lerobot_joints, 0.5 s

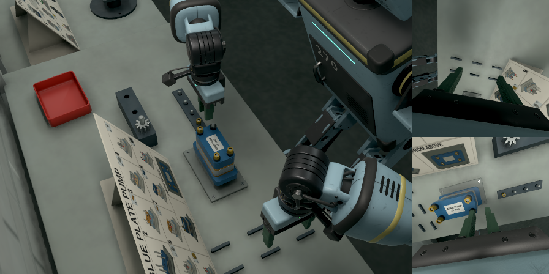R joints 127 21 -96 99 -78 87 77, 469 -54 169, 0 0 -100, -1 -100 0, 22. L joints 120 60 -83 106 97 -102 -42, 473 324 197, 0 0 -100, 100 1 0, 78. Torso joints 431. Base. Camera 775 598 992, -26 -55 -79, -90 44 -1
{"right_j1.pos": 127.5, "right_j2.pos": 21.4, "right_j3.pos": -96.1, "right_j4.pos": 98.8, "right_j5.pos": -77.5, "right_j6.pos": 87.1, "right_j7.pos": 77.0, "right_grip.pos": 20, "left_j1.pos": 120.3, "left_j2.pos": 59.7, "left_j3.pos": -82.5, "left_j4.pos": 106.2, "left_j5.pos": 96.8, "left_j6.pos": -101.9, "left_j7.pos": -42.0, "left_grip.pos": 71, "t1.pos": 430.8, "forward.pos": 0.0, "left.pos": 0.0, "turn_left.pos": 0.0}

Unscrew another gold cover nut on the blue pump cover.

{"right_j1.pos": 128.1, "right_j2.pos": 1.4, "right_j3.pos": -97.5, "right_j4.pos": 76.8, "right_j5.pos": -74.7, "right_j6.pos": 86.5, "right_j7.pos": 115.3, "right_grip.pos": 20, "left_j1.pos": 120.4, "left_j2.pos": 59.7, "left_j3.pos": -82.5, "left_j4.pos": 106.2, "left_j5.pos": 96.9, "left_j6.pos": -101.9, "left_j7.pos": -41.9, "left_grip.pos": 71, "t1.pos": 430.7, "forward.pos": 0.0, "left.pos": 0.0, "turn_left.pos": 0.0}
